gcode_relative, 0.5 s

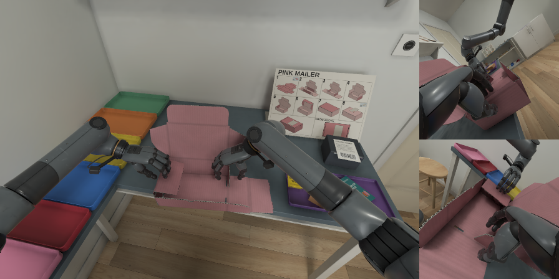R 583 10 842, 0 0 -100, -3 100 0, 56, tips 17 11 123, 27 83 125, 6 83 125, -16 83 121. L 536 249 860, 3 -45 -89, -5 89 -45, 30, tips 17 -23 123, 26 -70 124, 6 -70 125, -15 -71 121. Base. Head 9 41. Camera 132 12 1402, 74 11 -66, 15 -99 0

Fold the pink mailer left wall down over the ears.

T1 G91 G1 X0.1 Y2.3 Z-0.7 A0.0 B0.0 C0.0 S38.5
T1 M100 (thumb) -0.4 9.0 -0.4
T1 M100 (index) -1.0 -9.0 0.0
T1 M100 (middle) 0.0 -10.6 0.0
T1 M100 (ring) 0.8 -9.4 0.0
T2 G91 G1 X0.0 Y0.0 Z0.0 A0.0 B0.0 C0.0 S28.6
T2 M100 (middle) 0.0 0.8 -1.1
